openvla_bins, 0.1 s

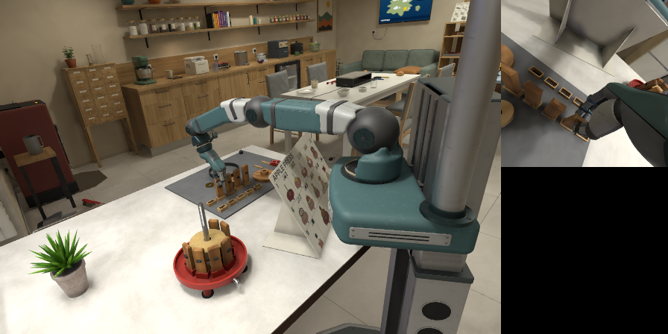R -134 56 1235, -2 79 61, 67 46 -58, 11, tips 16 33 125, 24 58 126, 6 59 126. Base. Camera 656, -9 -90 -42

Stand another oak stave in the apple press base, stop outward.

128 128 128 128 128 128 0 128 128 128 128 130 127 128 128 128 128 128 128
